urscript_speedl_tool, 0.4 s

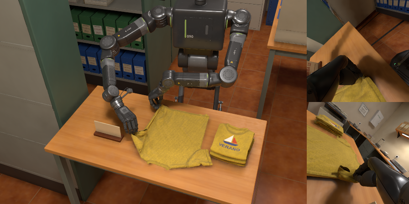R -157 1190 1220, 19 95 -24, 60 -31 -74, 0, tips 16 47 124, 23 53 126, 4 50 127, -12 47 122, -27 49 109. L -27 1222 1452, 16 98 -6, 91 -18 -38, 0, tips 13 -51 121, 22 -46 124, 3 -51 128, -12 -47 122, -27 -49 110. Base. Camera 1260, -3 64 77, 100 5 0

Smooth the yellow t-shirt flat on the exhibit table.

speedl(in_tool([0.002, 0.004, 0.001, 0.00, 0.00, 0.00]), a=5) # right
rq_move(255) # right
set_thumb([0.000, 0.000, 0.000]) # right
set_index([0.000, 0.000, 0.000]) # right
set_middle([0.000, 0.000, 0.000]) # right
set_ring([0.000, 0.000, 0.000]) # right
set_little([0.000, 0.000, 0.000]) # right
speedl(in_tool([0.000, 0.000, 0.000, 0.00, 0.00, 0.00]), a=5) # left
rq_move(255) # left
set_thumb([0.000, 0.000, 0.000]) # left
set_index([0.000, 0.000, 0.000]) # left
set_middle([0.000, 0.000, 0.000]) # left
set_ring([0.000, 0.000, 0.000]) # left
set_little([0.000, 0.000, 0.000]) # left
set_base([0.000, 0.000, 0.000])
